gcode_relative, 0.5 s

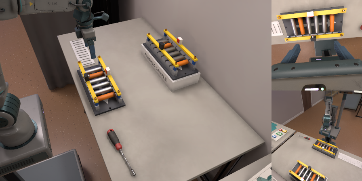R 461 121 270, 1 0 -100, 0 -100 0, 89. Base. Camera 313 -698 843, 29 63 -72, 91 -41 1

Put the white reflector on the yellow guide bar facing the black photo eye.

G91 G1 X-5.0 Y-2.2 Z3.3
